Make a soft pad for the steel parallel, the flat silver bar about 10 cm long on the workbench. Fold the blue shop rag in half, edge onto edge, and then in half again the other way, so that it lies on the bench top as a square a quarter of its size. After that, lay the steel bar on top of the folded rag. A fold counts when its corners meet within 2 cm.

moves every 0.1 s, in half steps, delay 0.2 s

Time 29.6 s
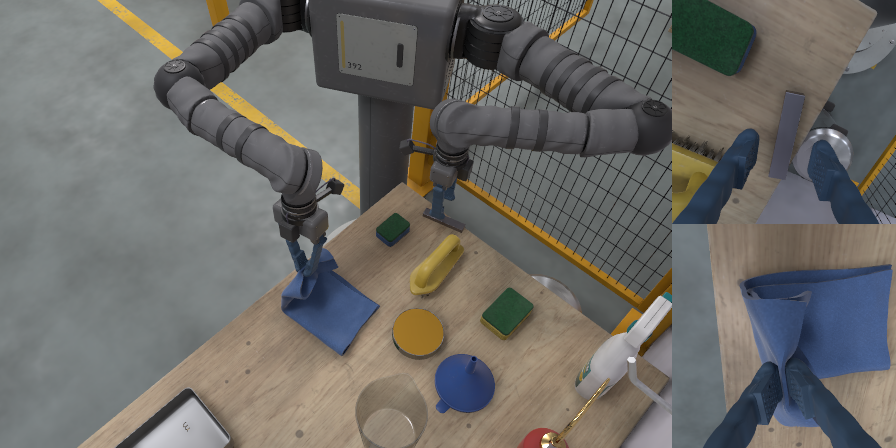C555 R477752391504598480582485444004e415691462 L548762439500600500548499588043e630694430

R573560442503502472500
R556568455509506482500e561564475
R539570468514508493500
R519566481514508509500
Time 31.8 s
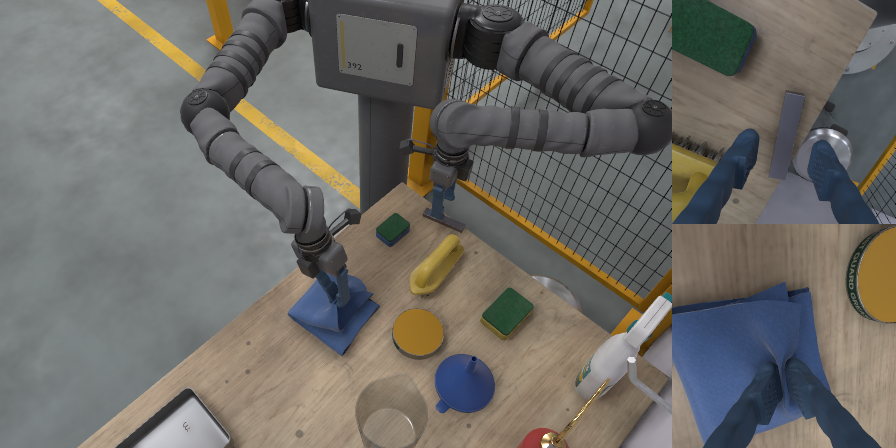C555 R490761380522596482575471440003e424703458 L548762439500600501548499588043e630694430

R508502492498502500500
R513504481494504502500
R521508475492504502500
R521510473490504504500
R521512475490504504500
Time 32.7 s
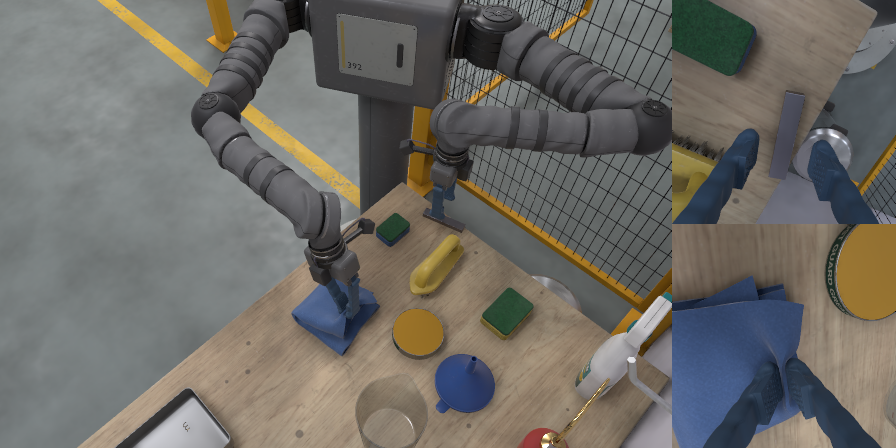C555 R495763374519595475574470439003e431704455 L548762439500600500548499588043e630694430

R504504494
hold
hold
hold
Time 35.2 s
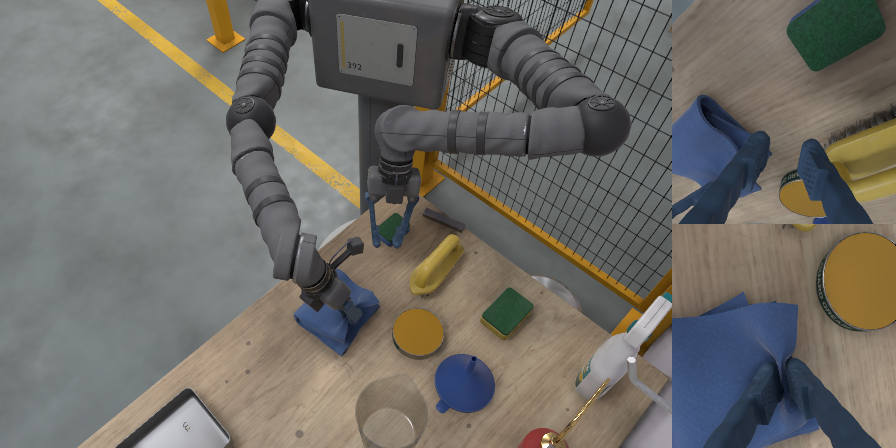C555 R496764373535594503569477431003e448703451 L514755407490593464599508492025e601679417

L475534443486540497500
L477536443486540497500
L479536447486536497497
L486524465490526498500
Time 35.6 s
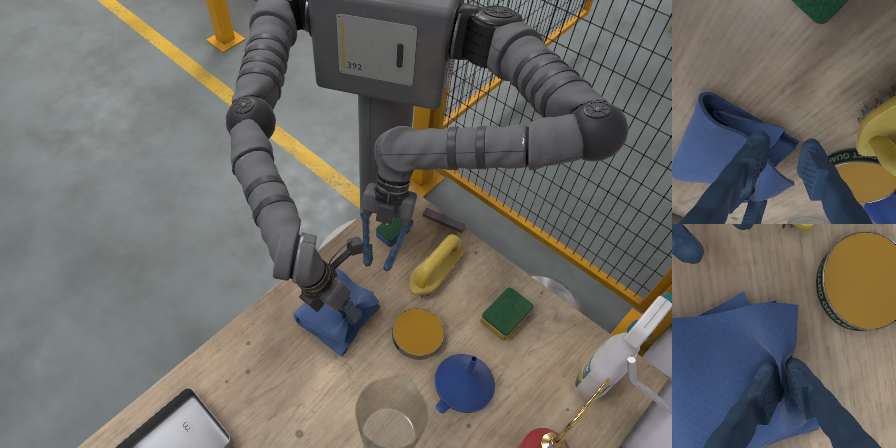C555 R496764373535594503569477431003e448703451 L509760397483590460594503467025e601683416

L495512482
L498502496
hold
hold
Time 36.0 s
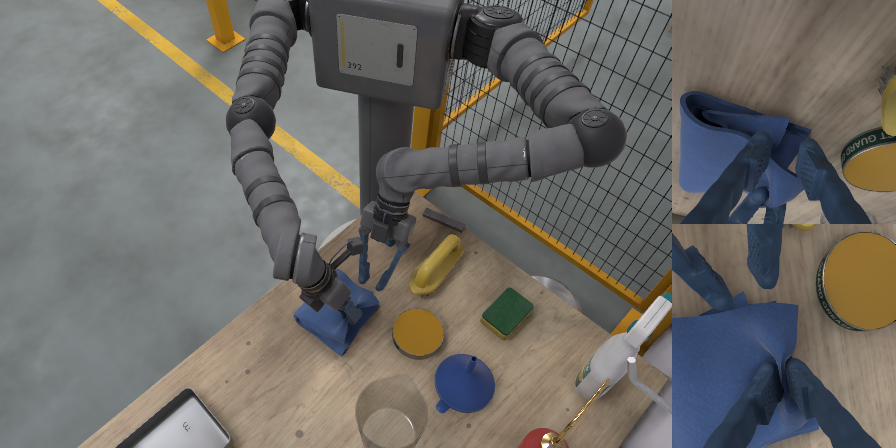C555 R496764373535594503569477431003e448703451 L507764391478588458588500453022e601685416

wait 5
L496514492504500508500
L491528486507500516500
L491540482509500516500
L491540484504500510500
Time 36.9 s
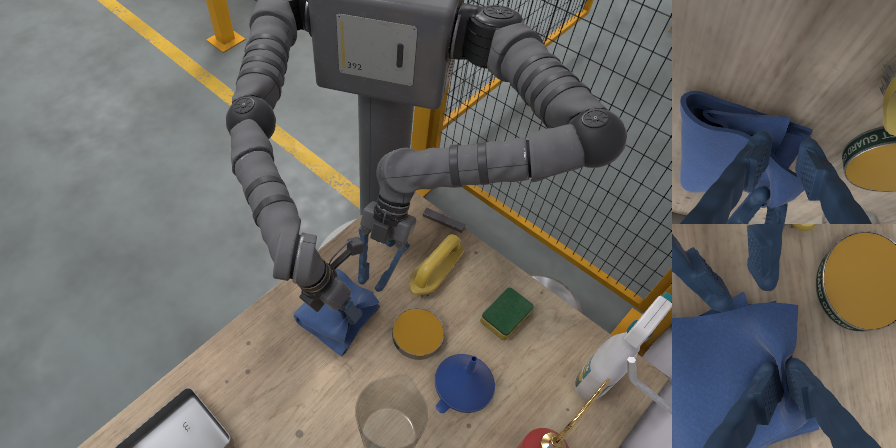C555 R496764374535594503569477431003e448703451 L506766391476588459589502454022e603688416

L491534488502500506500
L494530492
L496518496
L498510498500500500493
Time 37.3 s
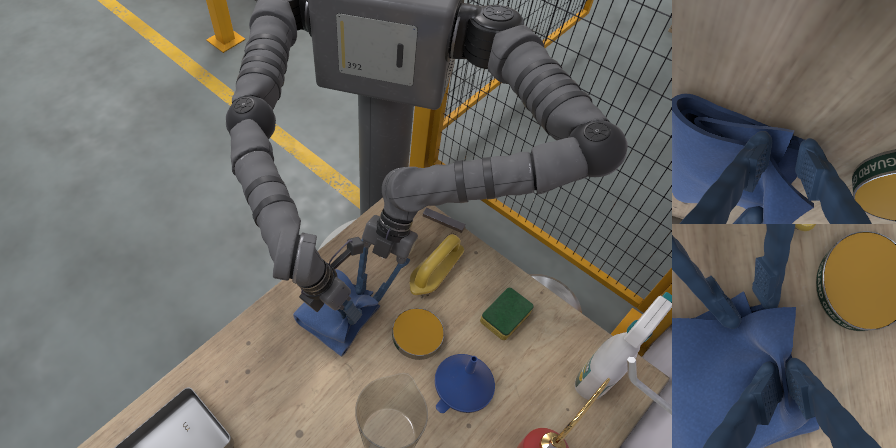C555 R496764373535594503569477431003e448703451 L504773388470587462588510454022e604693416

L496504500
L494504502500500500490
L490504504500500500490
L490504504500500498492
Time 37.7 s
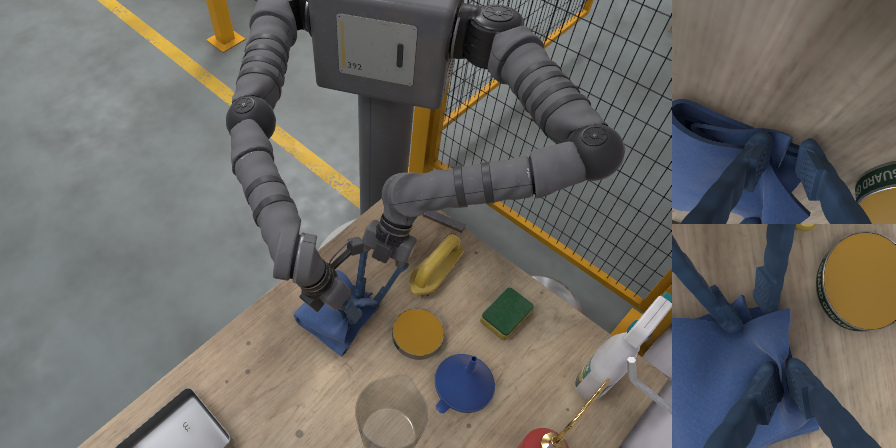C555 R496764374535594503569477431003e448703451 L504774388470587462588510454022e603694416

L492502504500500498494
L494502502
L498502502
hold
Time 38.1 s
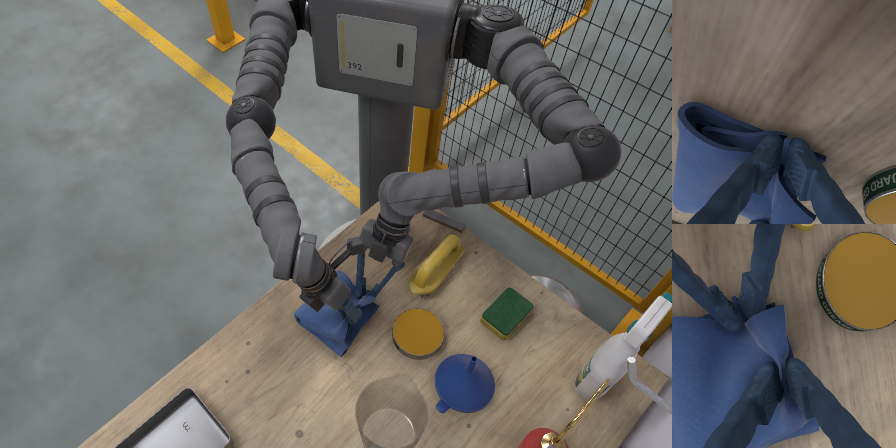C555 R496764373535594503569477431003e448703451 L502774389470587461588510454003e602694415

L502496500
L504490498
L504490498
hold
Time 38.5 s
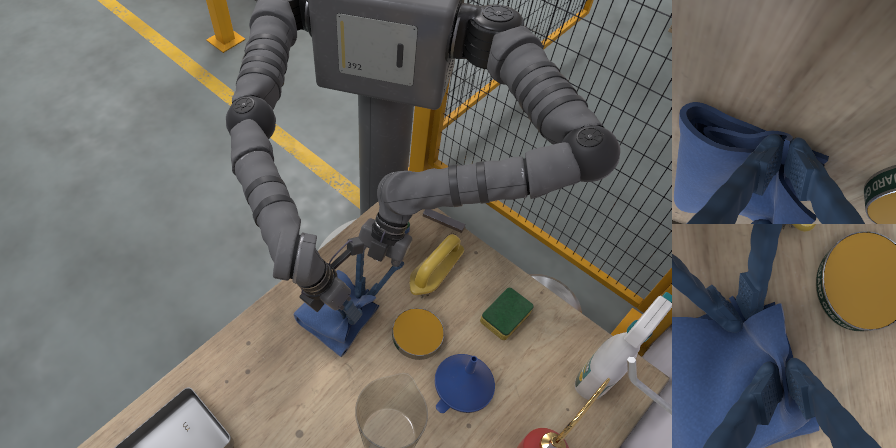C555 R496764373535594503569477431003e448703451 L502773389471587462588509454003e602693415

hold
hold
R498498502 L508494492
R496496502 L515490483
R494492502 L521488475
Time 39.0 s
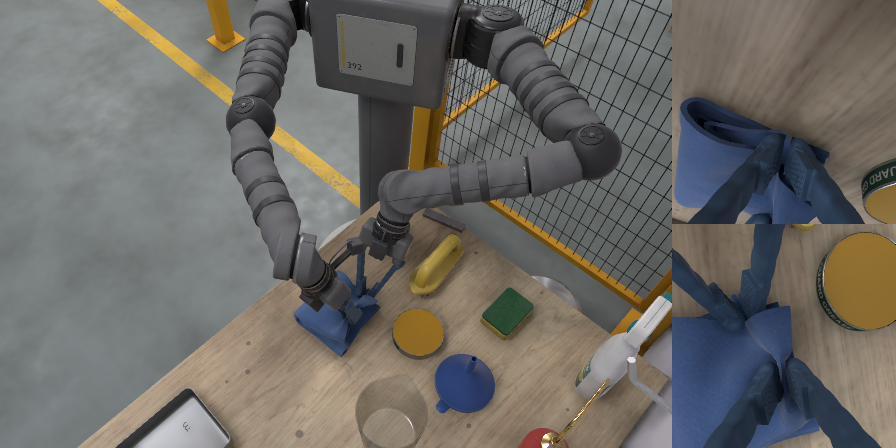C555 R496764374535594503569477431003e448703451 L503772389471588462588509454003e602693416

R492492502502500500500 L521490473
R492492502 L521494471
R492494504 L519496473
L517498473
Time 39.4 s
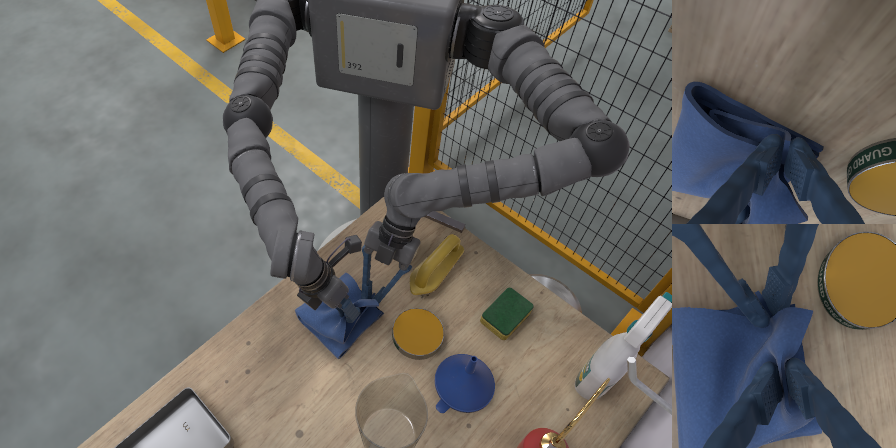C555 R495762374535594504569477431003e446702451 L507771384471588462588509454003e606692417

R494496502 L515498477
L511500485
hold
hold
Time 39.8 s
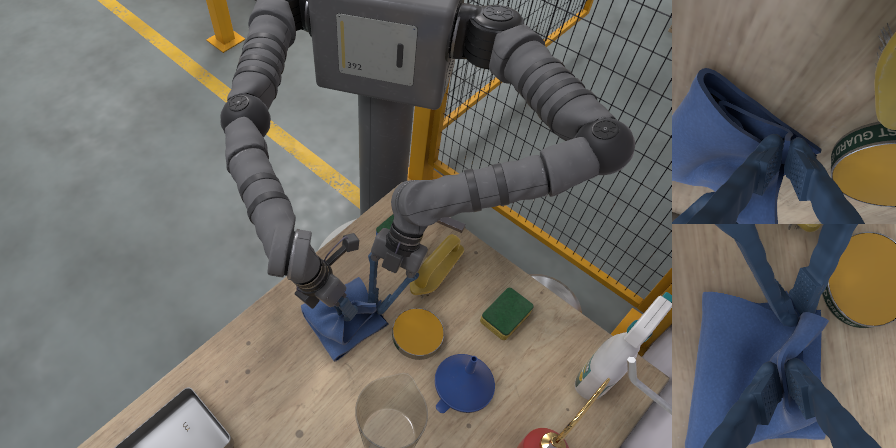C555 R494762374535594504569477431003e445702451 L509770380470587462588509454003e608692418

hold
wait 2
R492486510500504500500 L494484508
R483474519500508500500 L489466517498502502500
R473462527500510500500 L483452525
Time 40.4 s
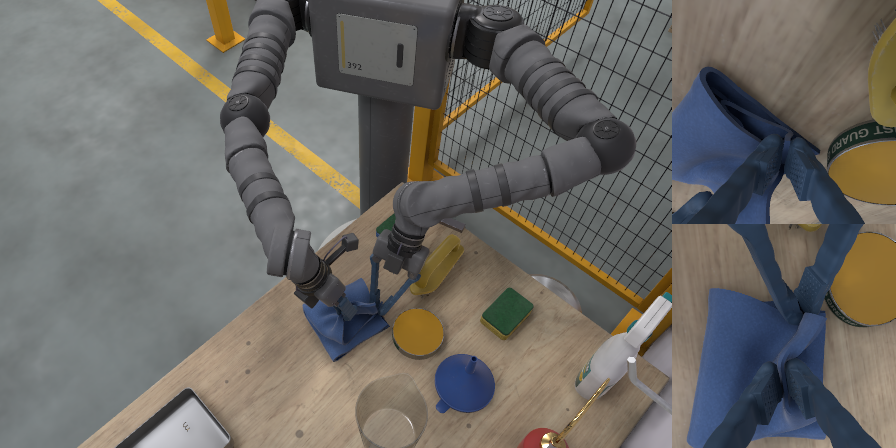C555 R494761375535594504568478430003e444702452 L509770380471588462588509454003e608692418

R469462531500508500500 L481448531496502502500
R468464534e435496519 L476446533496502502500
R464468536502504500500 L470444537494504502500
R464472538 L466446540492504502500
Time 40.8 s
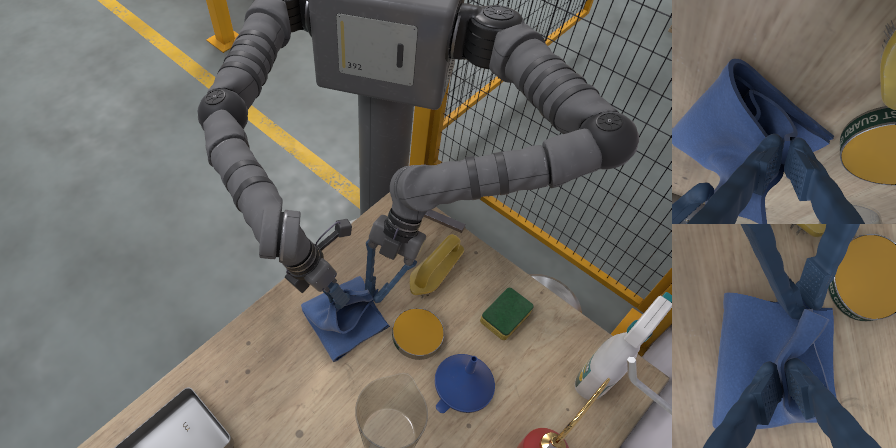C555 R489755380534594501565477427003e431700455 L506761385469586460587510452003e608687418

R464478538 L462448542490504502500
R462482540 L456452544490504502500
R460486540 L452456546490504502500
R458492538 L448462547490502502500
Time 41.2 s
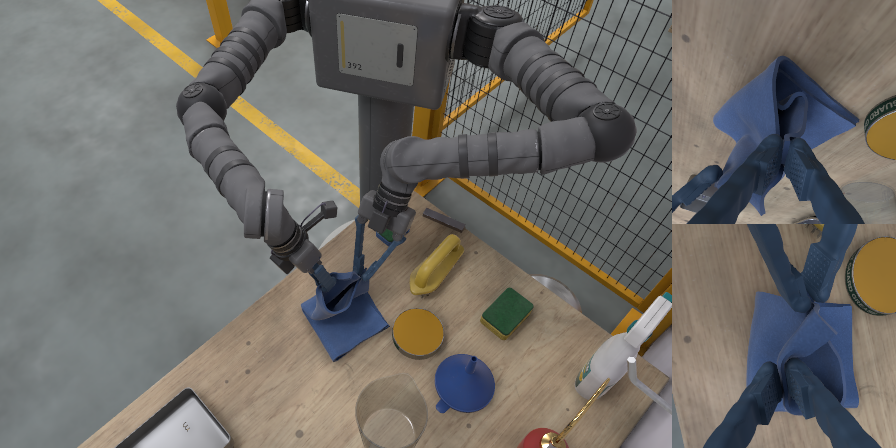C555 R481750388534594501564478427003e420699459 L498750393466583456586508450003e603682417

R458496538 L448468545492502502500
R458500536502500498500 L448474543492502502500
R460502534 L448478541494502502500e443488491
R461502530504500498500 L450482538494502502500
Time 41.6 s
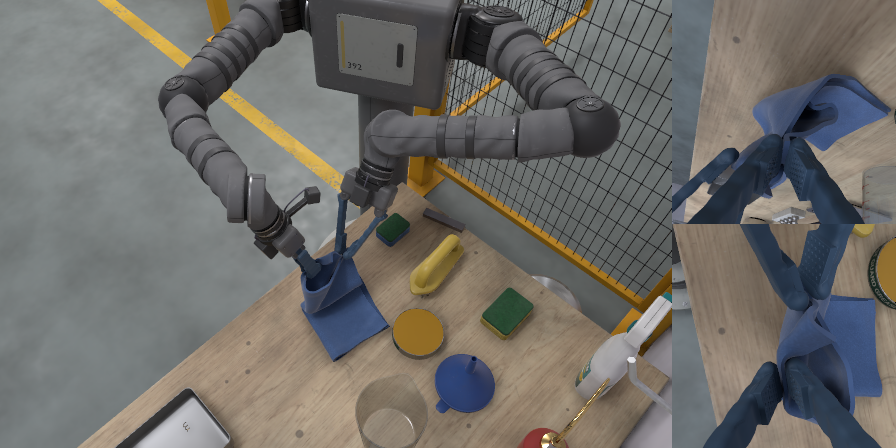C555 R474749394535594501564477427003e411700465 L490745400464580452585507448003e594677416

R463504526 L452488536494502502500
R465504524504500498500 L453490532
R469506524 L455492530496502502500
R479504515 L471496519
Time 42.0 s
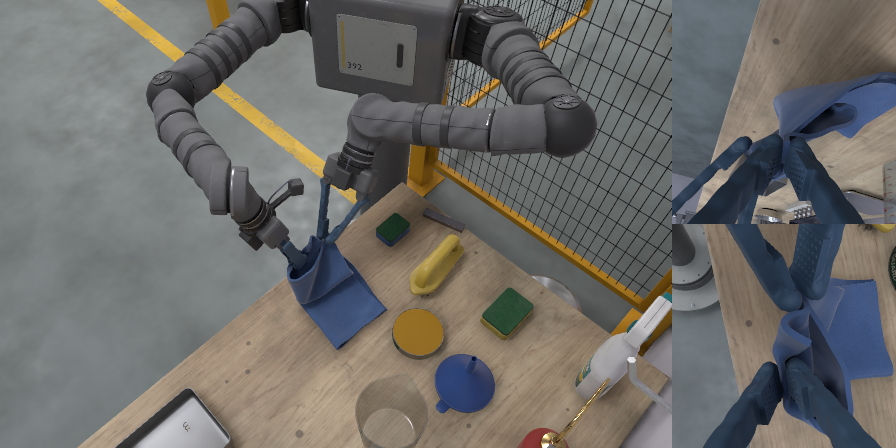C555 R467750399536593503564478426003e404700469 L480742408463578449585506447003e583675414

R490502508502500500500
L498500502
L500500500500500500500
hold
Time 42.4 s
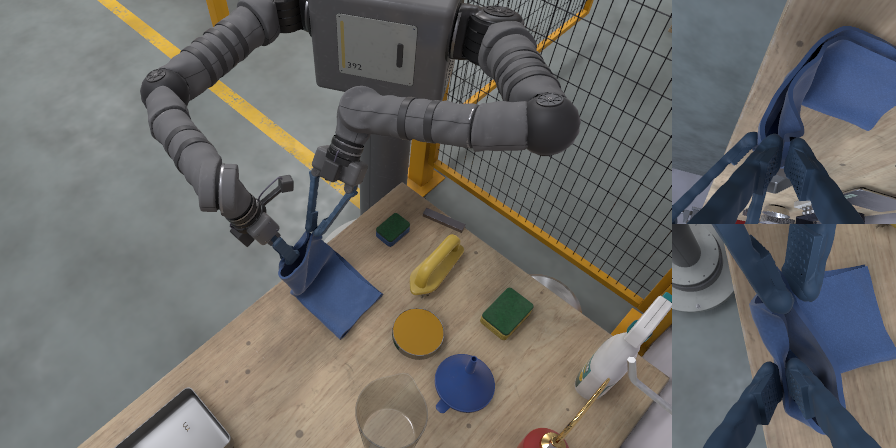C555 R465750401536593504564478426003e402701471 L478742410462577449584506447003e579674414

R500500498
hold
hold
hold
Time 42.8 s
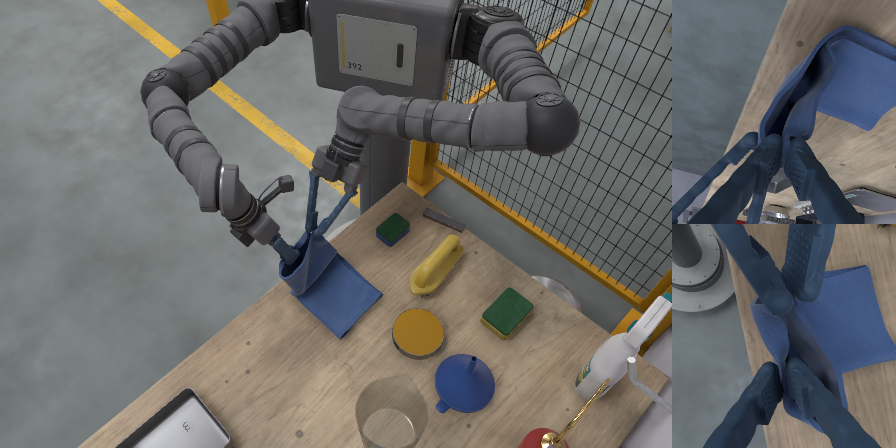C555 R465750401536593504564478426003e402701471 L478742410462577449584506447003e579674414

hold
hold
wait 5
R516500491 L517502487500498496500
R531500480500500500500 L535506474500498494500
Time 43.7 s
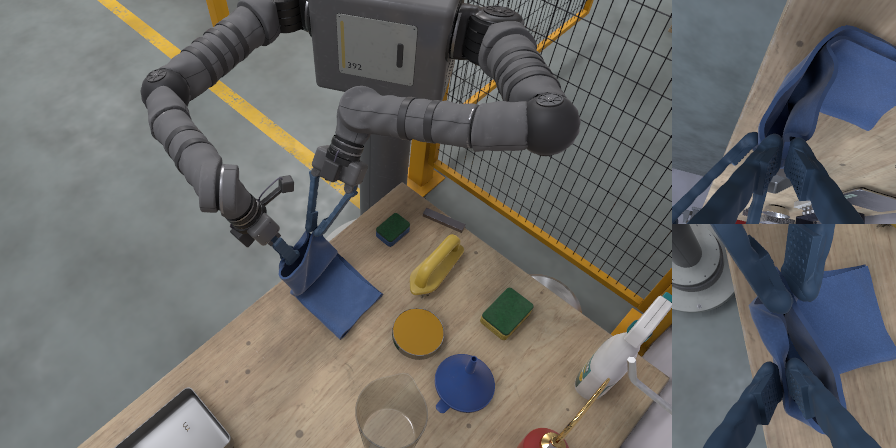C555 R465750401536593504564478426003e402701471 L478742410462577449584506447003e579674414

R545500470 L550508462500498490500
R548500466 L556512457500500490500
R550502466500498500500 L558516455500500490500
R554504463 L560522453500498490500
